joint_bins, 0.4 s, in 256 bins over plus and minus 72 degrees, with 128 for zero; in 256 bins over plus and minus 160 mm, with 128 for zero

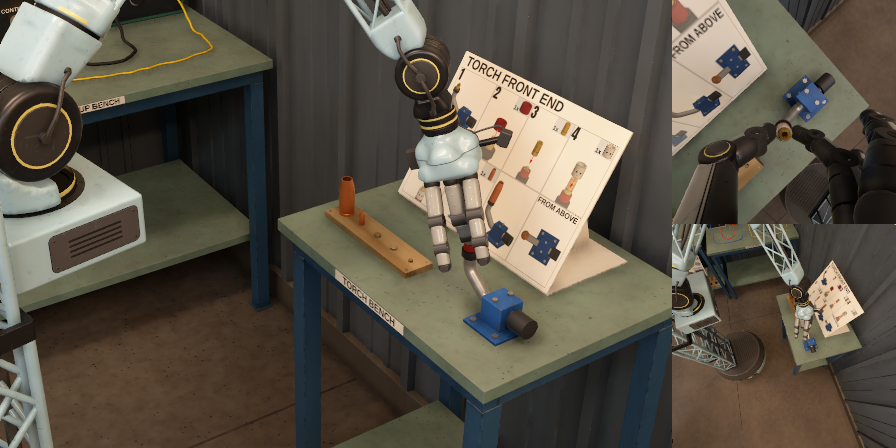R joints -3 41 -34 114 31 17 95, 646 -324 999, 16 -29 -94, -82 -57 4, 17, tips 0 -22 176, 30 105 171, 0 19 178, -30 105 171. Torso joints 617. Base. Camera -516 -1256 1880, 59 63 -51, 74 -68 1

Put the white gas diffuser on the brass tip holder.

128 128 128 128 128 128 128 35 128 123 129 128 128 128 128 135 130 128 128 128 128 128 128 128
